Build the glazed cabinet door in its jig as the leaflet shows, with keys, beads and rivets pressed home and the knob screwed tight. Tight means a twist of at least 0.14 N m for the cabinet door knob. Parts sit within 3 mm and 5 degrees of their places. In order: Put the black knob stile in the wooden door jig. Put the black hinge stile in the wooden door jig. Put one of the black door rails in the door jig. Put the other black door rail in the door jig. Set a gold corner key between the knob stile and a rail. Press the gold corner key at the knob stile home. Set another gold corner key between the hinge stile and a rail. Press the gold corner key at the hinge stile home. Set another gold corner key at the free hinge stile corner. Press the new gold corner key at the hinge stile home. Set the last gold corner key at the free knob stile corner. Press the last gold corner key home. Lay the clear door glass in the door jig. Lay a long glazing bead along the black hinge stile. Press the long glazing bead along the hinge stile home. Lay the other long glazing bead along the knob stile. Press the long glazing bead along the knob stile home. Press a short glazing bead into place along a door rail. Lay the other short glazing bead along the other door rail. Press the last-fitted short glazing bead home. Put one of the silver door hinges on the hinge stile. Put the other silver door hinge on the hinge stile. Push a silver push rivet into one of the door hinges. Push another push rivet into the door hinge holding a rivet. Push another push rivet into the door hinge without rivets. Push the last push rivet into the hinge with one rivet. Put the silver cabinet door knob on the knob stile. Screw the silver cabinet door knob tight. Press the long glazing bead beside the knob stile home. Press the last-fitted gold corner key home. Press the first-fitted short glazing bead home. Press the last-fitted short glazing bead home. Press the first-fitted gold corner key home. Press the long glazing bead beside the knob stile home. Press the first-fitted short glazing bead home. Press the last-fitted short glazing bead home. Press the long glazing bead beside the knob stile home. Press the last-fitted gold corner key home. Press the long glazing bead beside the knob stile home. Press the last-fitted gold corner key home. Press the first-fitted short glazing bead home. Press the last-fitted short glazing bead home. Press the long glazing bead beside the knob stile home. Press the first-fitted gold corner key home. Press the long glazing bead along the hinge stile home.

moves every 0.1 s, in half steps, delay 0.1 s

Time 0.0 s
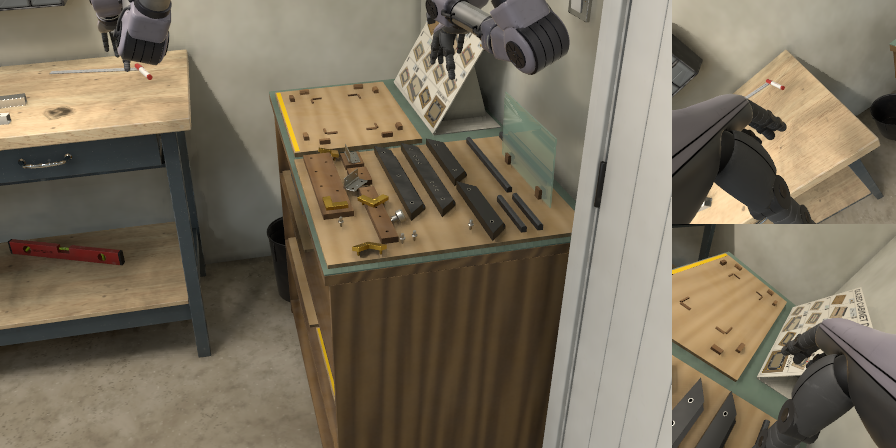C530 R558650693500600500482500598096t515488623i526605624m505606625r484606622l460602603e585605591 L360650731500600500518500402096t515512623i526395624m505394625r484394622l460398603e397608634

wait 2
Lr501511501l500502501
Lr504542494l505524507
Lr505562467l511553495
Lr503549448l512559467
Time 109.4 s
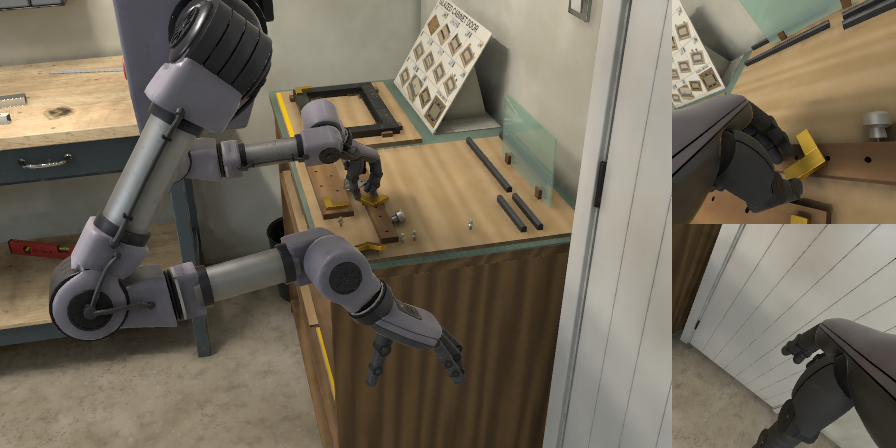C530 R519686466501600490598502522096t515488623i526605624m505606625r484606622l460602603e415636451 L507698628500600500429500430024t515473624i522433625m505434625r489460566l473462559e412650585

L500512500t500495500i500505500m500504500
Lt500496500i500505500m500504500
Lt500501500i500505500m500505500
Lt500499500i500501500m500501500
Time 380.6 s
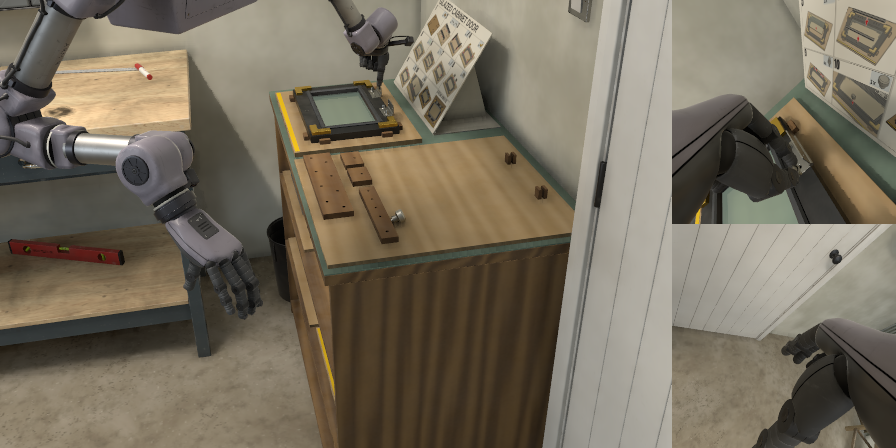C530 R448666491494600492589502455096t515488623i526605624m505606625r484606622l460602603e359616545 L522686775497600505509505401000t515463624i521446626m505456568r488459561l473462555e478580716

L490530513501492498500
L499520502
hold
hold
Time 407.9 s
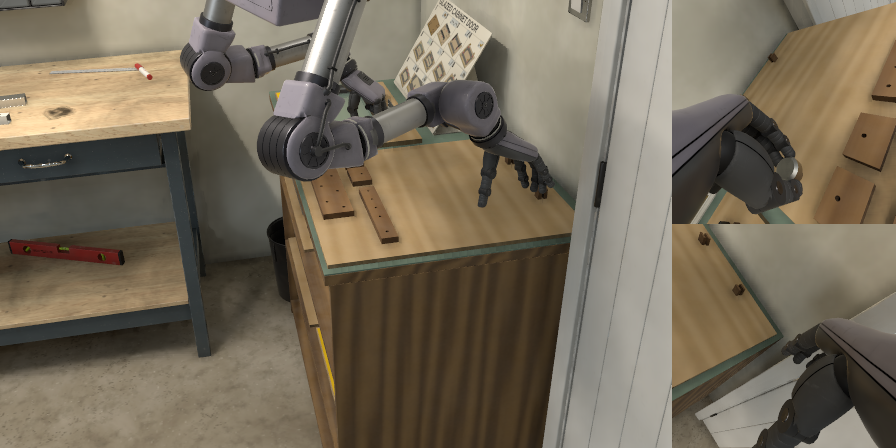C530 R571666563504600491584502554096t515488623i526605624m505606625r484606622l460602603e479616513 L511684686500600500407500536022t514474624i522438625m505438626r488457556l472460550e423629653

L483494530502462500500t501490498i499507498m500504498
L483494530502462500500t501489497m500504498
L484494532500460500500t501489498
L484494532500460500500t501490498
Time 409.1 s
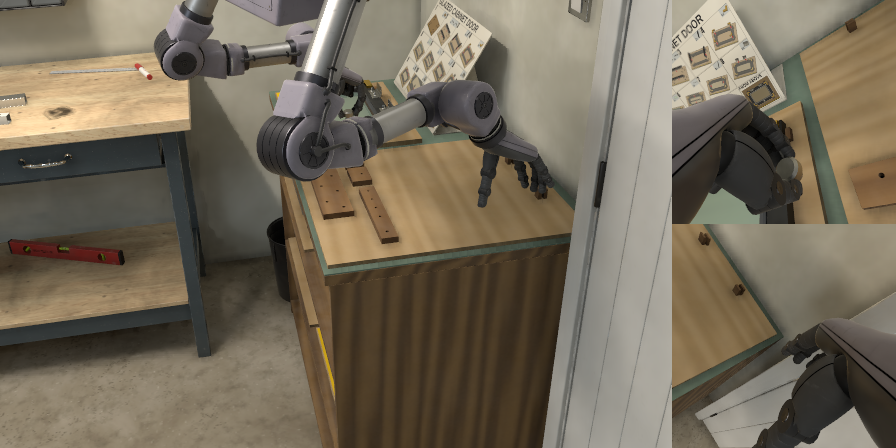C530 R571666563504600491584502554096t515488623i526605624m505606625r484606622l460602603e479616513 L501681706500600500411500454021t514474624i522438625m505438625r488457556l472460550e411623652

L482498532502460500500t502488498i499508498m500504499
L483498530502460500500t502487497i499508497m500505498
L483498530500462502500t502486496i499509497
L483500530500460502500
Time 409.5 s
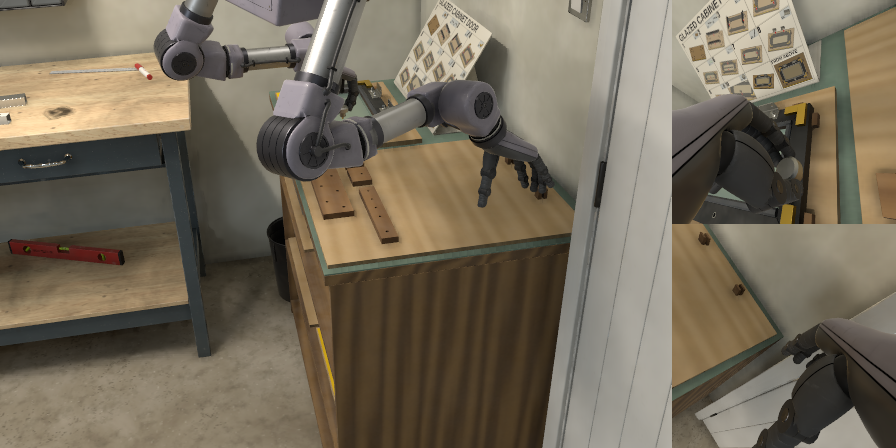C530 R571666563504600491584502554096t515488623i526605624m505606625r484606622l460602603e479616513 L497680712501600500428500431021t515474625i522438625m505438625r488457556l472460550e411623652

L483500530502460500500
L483500530502460500500t501488497i499508497
L484500532500460500500t501489498i499507498m500504499
L484500532500462502500t501490498m500503499
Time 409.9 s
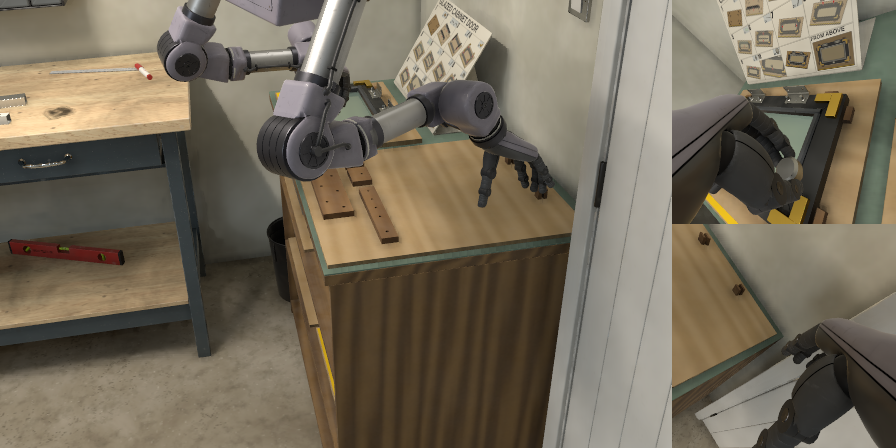C530 R571666563504600491584502554096t515488623i526605624m505606625r484606622l460602603e479616513 L493680718501600500450500413021t515474624i522438625m505439625r488457556l472460550e412624653

L484500532500462502500t501488498m500504499
L484500532500460502500t501486497i499508497m500505498
L484500532502460500500i499509497
L483502530500462500500
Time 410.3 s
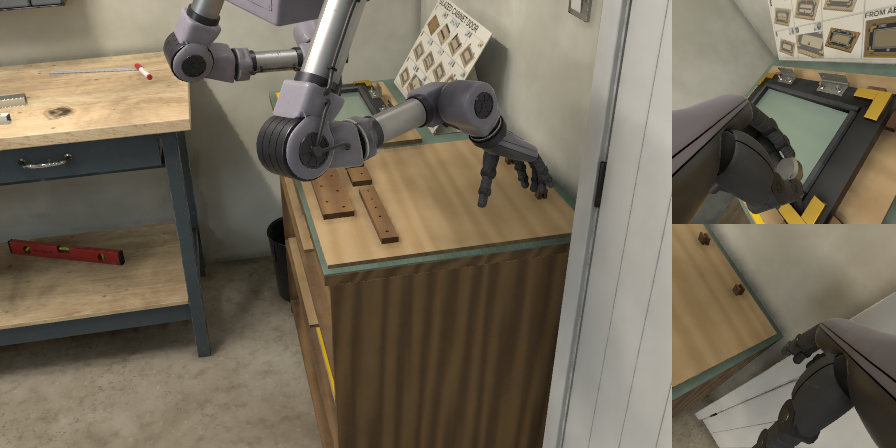C530 R571666563504600491584502554096t515488623i526605624m505606625r484606622l460602603e479616513 L490680725500600499476500403021t515474625i522438625m505438625r488457556l472460550e415625656

L481502530500460500500t501488497i499507498m500504498
L484502532500460502500t501490498m500503499
L484504532500460502500t502488498m500504499
L483504530500460502500t502487497i499508497m500505498
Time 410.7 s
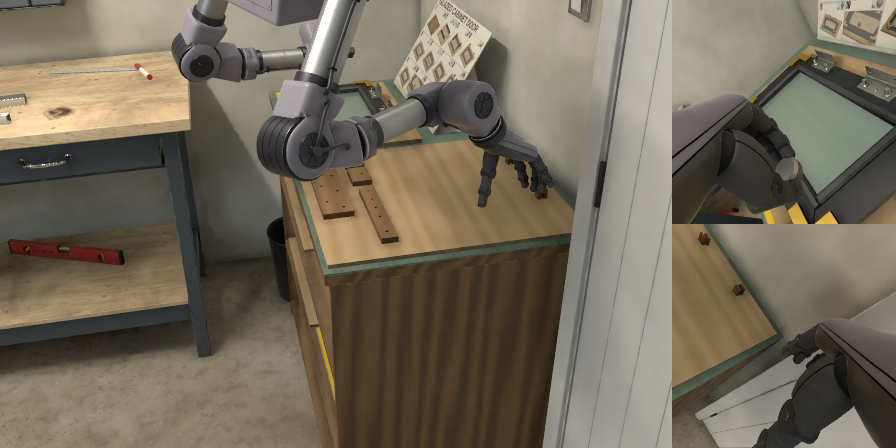C530 R571666563504600491584502554096t515488623i526605624m505606625r484606622l460602603e479616513 L486681731501600500504500400022t514474624i522438625m505438625r488457556l472460550e419627661

L482502532500460502500t501490498i499507498m500503499
L484504532500460500500t501489497m500504498
L483504530500462500500t501487497i499508498
L482504532500460502500t501490498i499507498m500503499
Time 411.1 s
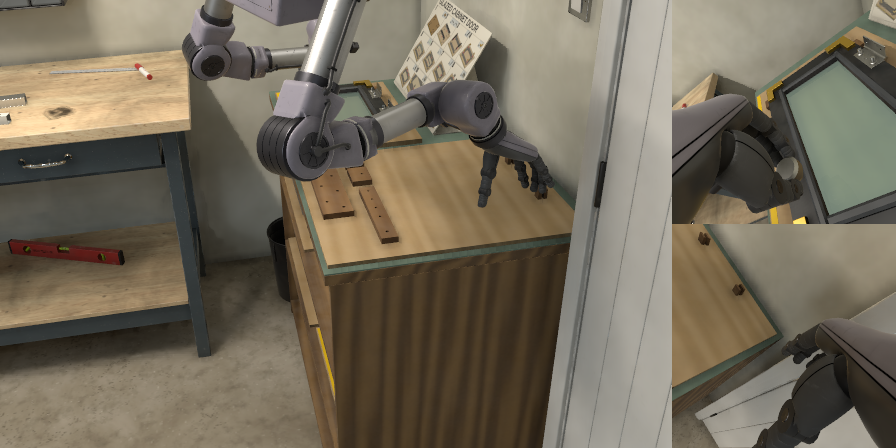C530 R571666563504600491584502554096t515488623i526605624m505606625r484606622l460602603e479616513 L483681738501600500532499405022t515474625i522438625m505438625r488457556l472460550e423628667

L484504532500462502500
L484504532500460500500m500504499
L484504532502460500500
L483504530500460502500
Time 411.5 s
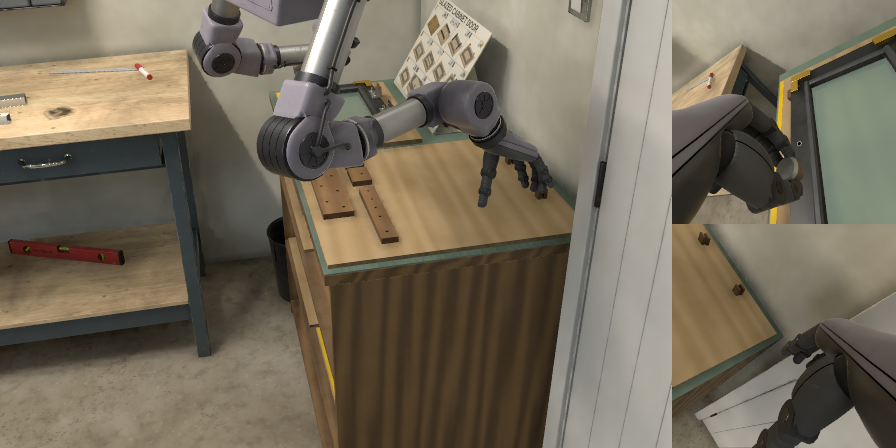C530 R571666563504600491584502554096t515488623i526605624m505606625r484606622l460602603e479616513 L479682744501600500557499418022t514474625i522438625m505438626r488457556l472460550e428628673

L483506530500460502500
L484506532500460502500t502489497
L482506532500460500500t501490498m500503499
L484506532500462500500
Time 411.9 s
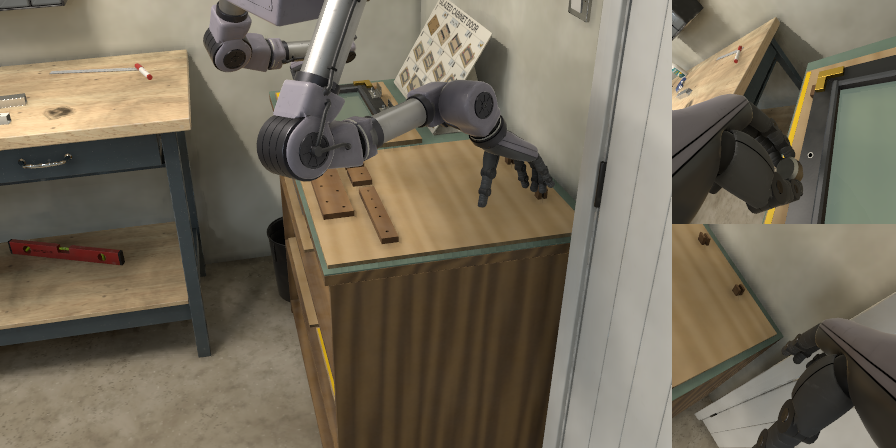C530 R571666563504600491584502554096t515488623i526605624m505606625r484606622l460602603e479616513 L476684751500600500578500437022t515474625i522438625m505438626r488457556l472460550e434628681

L484514532500462500500t501488497i499508497m500504498
L485524528500464500500t501490498i499507498m500503499
L490528519500476500500t501489498m500504499
L493528509500488502500t502487497i499508498m500504498
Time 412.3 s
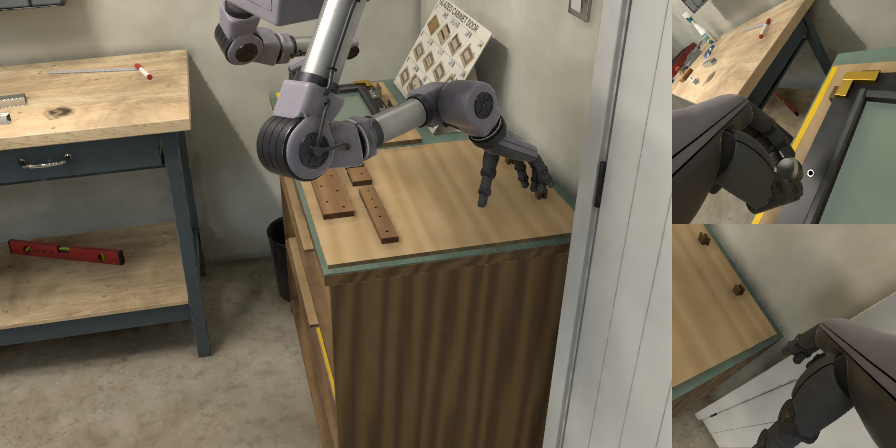C530 R571666563504600491584502554096t515488623i526605624m505606625r484606622l460602603e479616513 L472687757501600500592500461022t514475625i522438625m505438625r488457556l472460550e439627688

L498518502t502486496i499509497m500505497
L500508500t501490498i500507498m500503499
hold
hold
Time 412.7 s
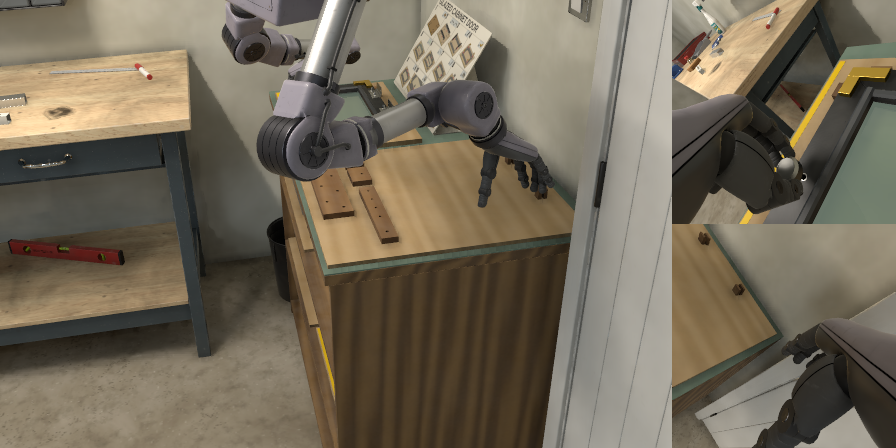C530 R571666563504600491584502554096t515488623i526605624m505606625r484606622l460602603e479616513 L472690758500600500594500466021t515474624i522438625m505438625r488457556l472460550e443627688

hold
hold
L500502502t502485496i499508497m500505497
L500506504500500498500t502484496i499509497m500506497
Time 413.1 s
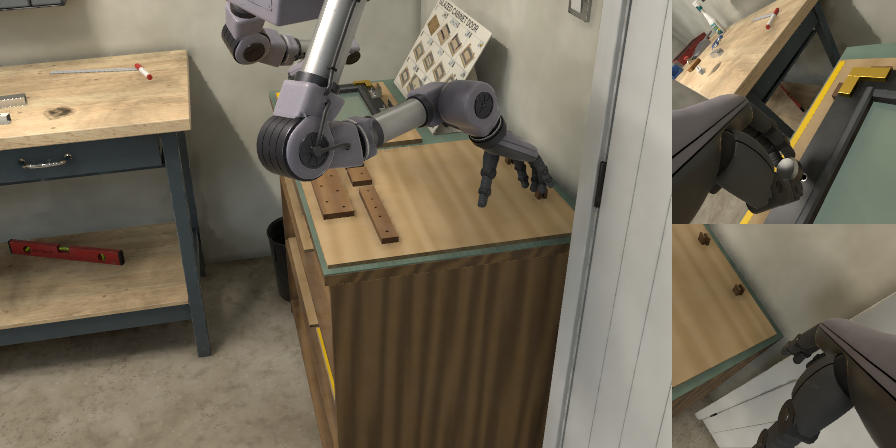C530 R571666563504600491584502554096t515488623i526605624m505606625r484606622l460602603e479616513 L471691758500600500594500466022t514475625i522438625m505438626r488457556l472460550e443627688

L500510504
L500510502
L500510500
L500510498
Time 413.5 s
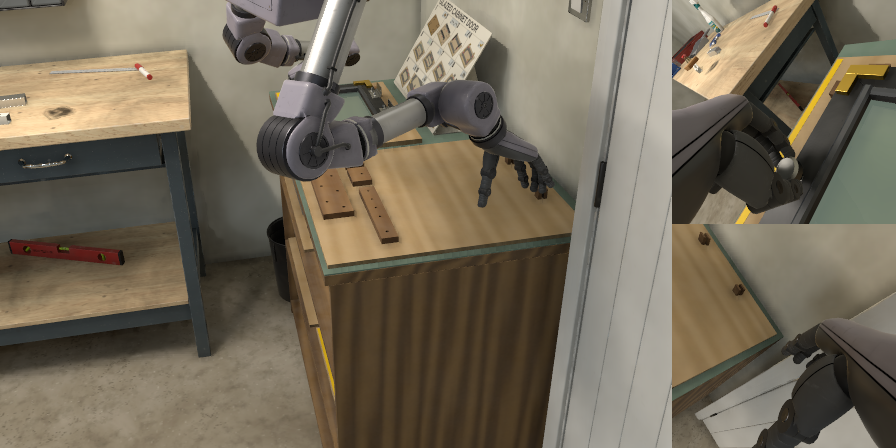C530 R571666563504600491584502554096t515488623i526605624m505606625r484606622l460602603e479616513 L472693759501600500594499466021t515474624i522438625m505439625r488457556l472460550e443627688

L500506500
hold
hold
L500500500500542500500
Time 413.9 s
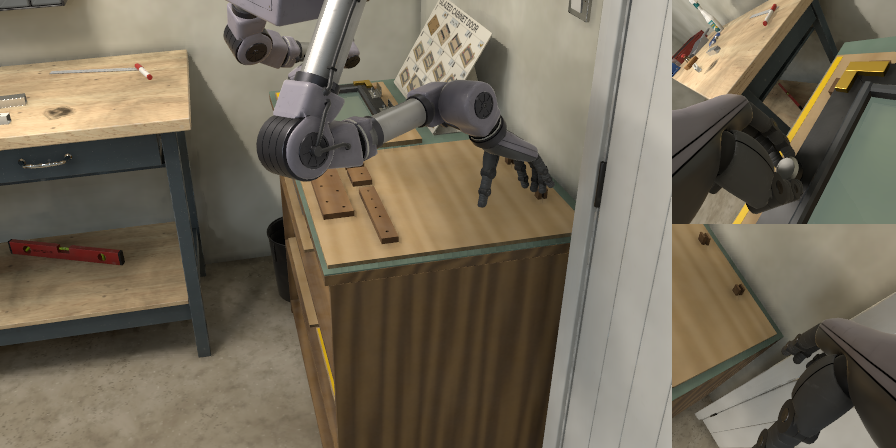C530 R571666563504600491584502554096t515488623i526605624m505606625r484606622l460602603e479616513 L471694759500600500594500466021t515474624i522438625m505439625r488457556l472460550e444627688

L502500502500586500500t502487497i499508497m500504499
L500500500500610500500t502489497m500504499
L502498502502610498500t502488497
L502498500502612498500t501487497
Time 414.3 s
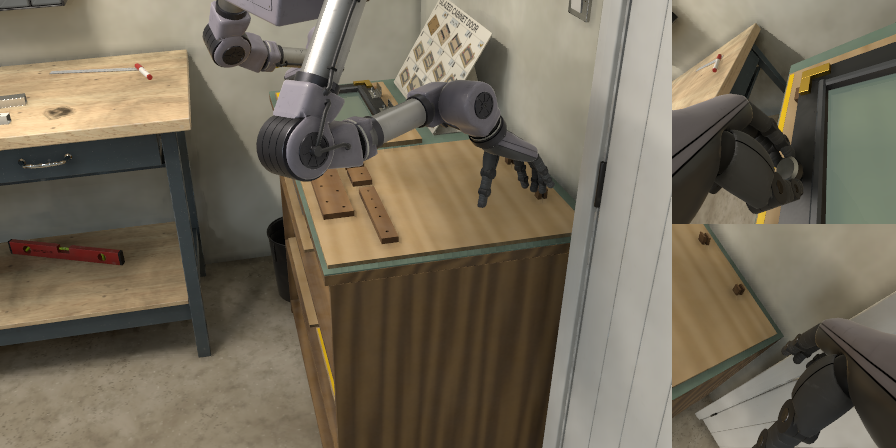C530 R571666563504600491584502554096t515488623i526605624m505606625r484606622l460602603e479616513 L472694759500600499560500420021t515474624i522438625m505438625r488457556l472460550e432627683

L502498500502612498500t501485496m500505498
L502498500500612498500t501486496
L502498498500612498500t501487497
L502498498500604498500
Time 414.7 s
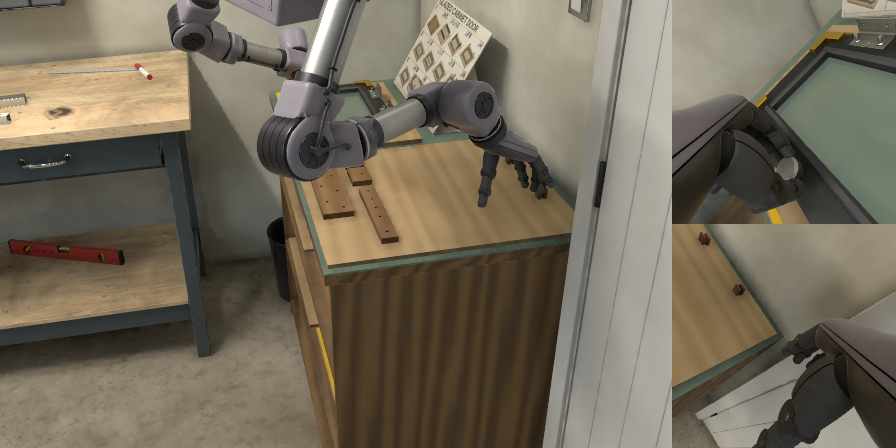C530 R571666563504600491584502554096t515488623i526605624m505606625r484606622l460602603e479616513 L472694759500600500486500401021t515474624i522438625m505438625r488457556l472460550e412617684

L500498498500598498500
L500498498500584498500
L500498500500572498500
L498498500500562498500t500489497m500505498
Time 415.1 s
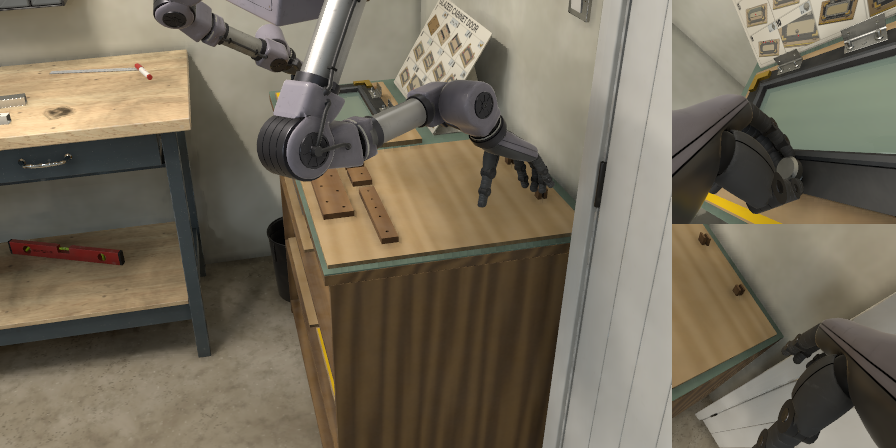C530 R571666563504600491584502554096t515488623i526605624m505606625r484606622l460602603e479616513 L472694758500600500433500426021t515474624i522437625m505438625r488457556l472460550e404606692

L498500500498560500500
L498500500498560502500
L498498500500560502500
L498498498500560500500
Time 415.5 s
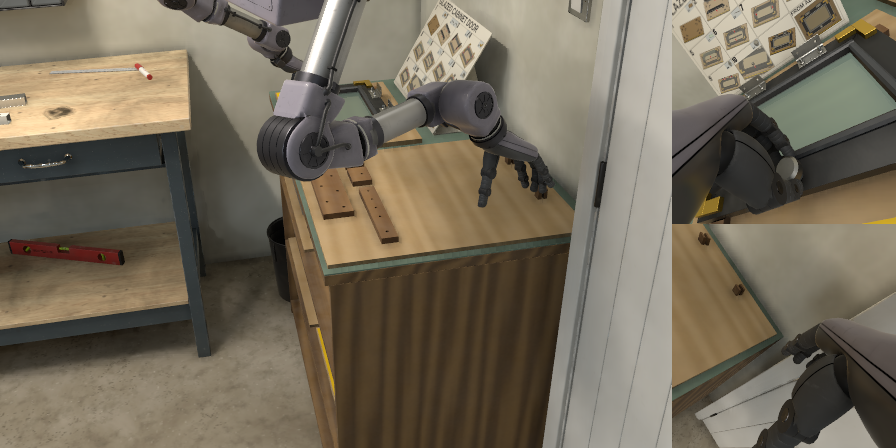C530 R571666563504600491584502554096t515488623i526605624m505606625r484606622l460602603e479616513 L472694758500600500406500466021t515474624i522438625m505438625r488457556l472460550e404598702

L496500500498566500500
L496498500498584500500
L498498500498598500500
L498498500500606500500
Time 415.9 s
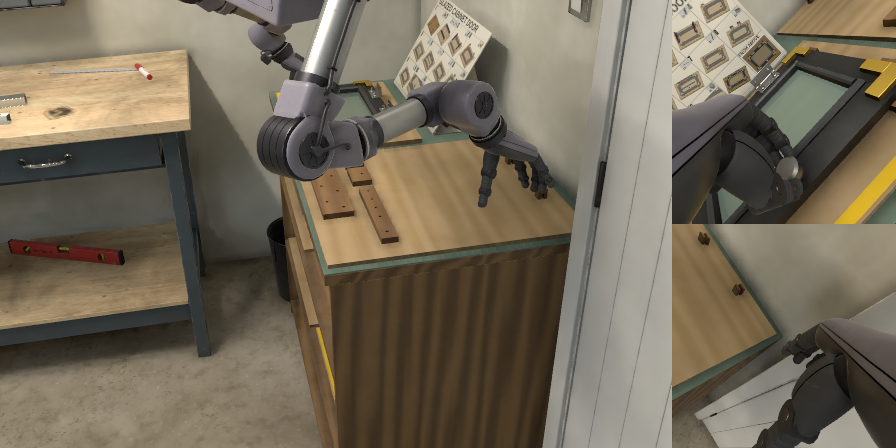C530 R571666563504600491584502554096t515488623i526605624m505606625r484606622l460602603e479616513 L472694758501600501402501518021t515474624i522437625m505438625r488457556l472460550e411597710

L496498500500610502500
L496498502500612504500
L496498502498612504500
L496498502498612504500
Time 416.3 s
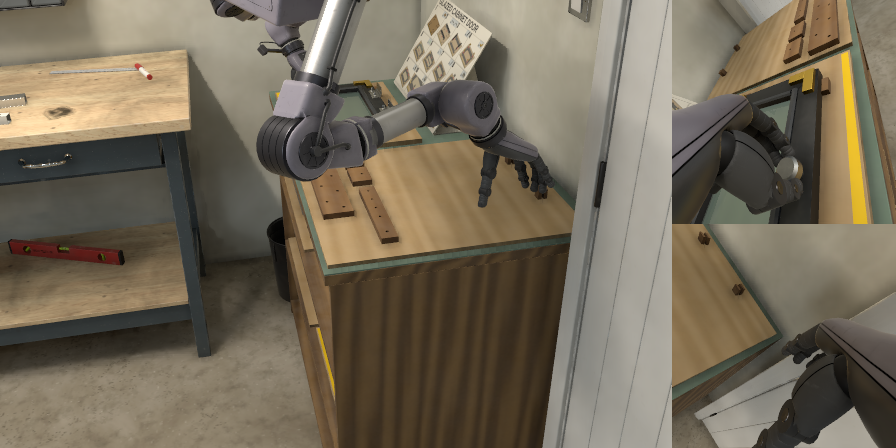C530 R571666563504599491584502554096t515488623i526605624m505606625r484606622l460602603e479616513 L472694758502600501441500581021t515474624i522437625m505438625r488457556l472460550e432606713

L498498502500612504500
L498498502500614504500
L498498502501592506500t500493499i500507499m500504499
L500498502501518506500t500498500i500502500m500501500
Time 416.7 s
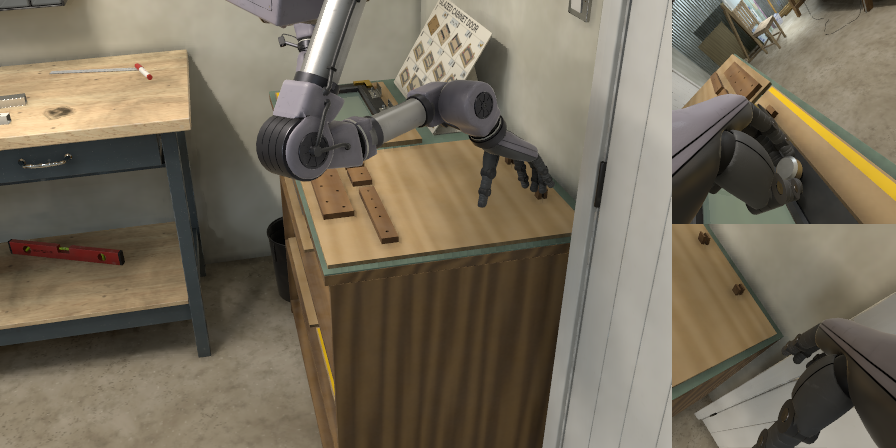C530 R571666563504599491584502554096t515488623i526605624m505606625r484606622l460602603e479616513 L472694758503600500515500599021t515473624i522437625m505438626r488457556l472460550e455611714

L500498502500438504500t500501500i500499500m500499500
L498500502500396502500
L498500500500390502500i500499499m500499499
L500498500498388500500t500501500
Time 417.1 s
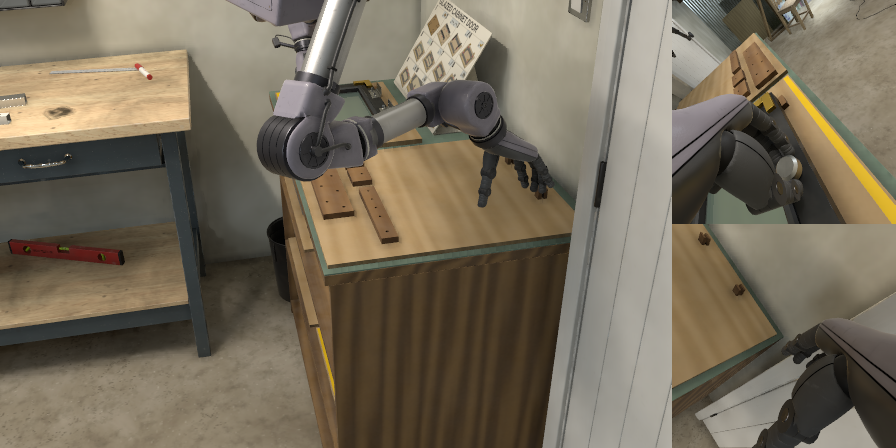C530 R571666563504600491584502554096t515488623i526605624m505606625r484606622l460602603e479616513 L472694758501600501476500597025t515475624i522435625m505436626r488457556l472460550e452610715

L500498500498388498500t500504500i500497500m500497500
L500498500498388498500t500505500i501494500m500493500r500501503l500501503
L500498498498388498500t500503500i501494500r500502506l500501504
L500500500500388498500t501500500i500497500r500503507l500501504
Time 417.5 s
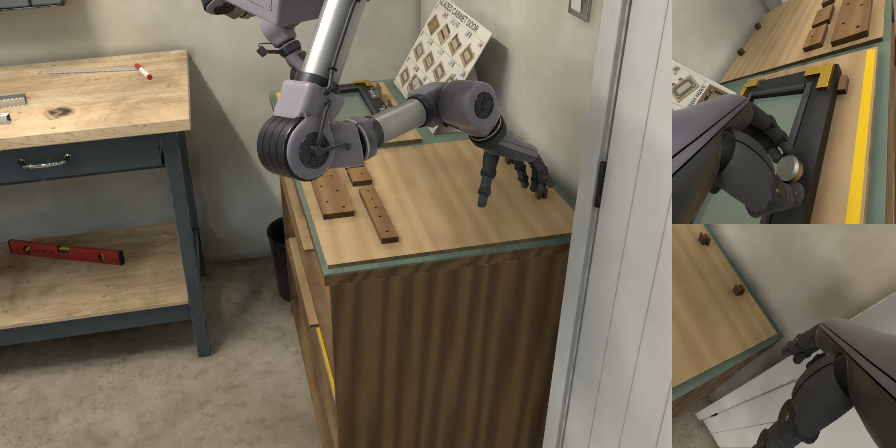C530 R571666563504600491584502554096t515488623i526605624m505606625r484606622l460602603e479616513 L472694758500600500415500552033t515479624i523430625m505431625r488458558l472460552e427605712

L498502500500392500500t500499500r500501506l500501505
L500500498500410498500r500500504
L502500498500428498500l500501504
L502500498502438498500l500501502
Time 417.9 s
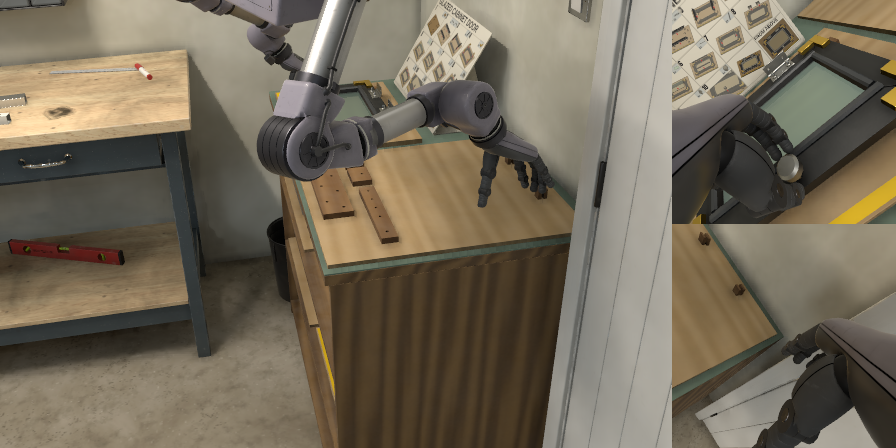C530 R571666563504600491584502554096t515488623i526605624m505606625r484606622l460602603e479616513 L472694758499600499401499486035t515478624i523429625m505428625r489460565l473461558e409596708

L502500498502440498500r500500501
L502500498502442498500
L502500502502440500500
L502500500502438500500
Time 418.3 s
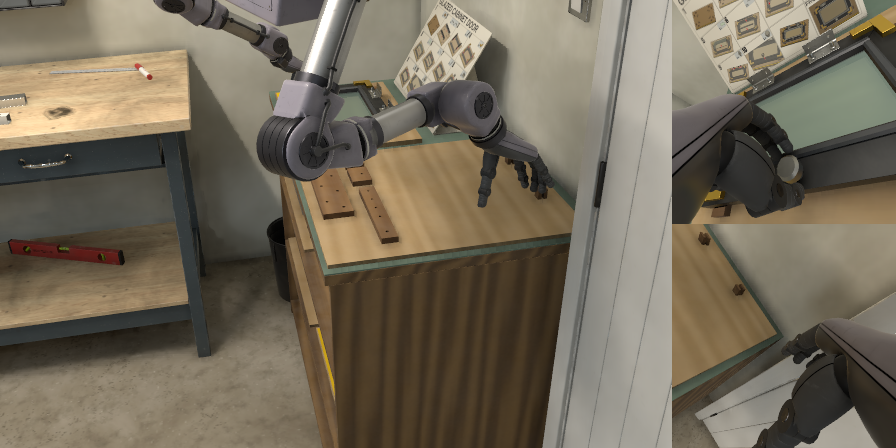C530 R571666563504600491584502554096t515488623i526605624m505606625r484606622l460602603e479616513 L472694758500600499415500447035t515478624i523429625m505428625r489460566l473462559e404599700

L502500500502430500500
L500502500502418500500
L502502502502406500500
L500500502502398500500
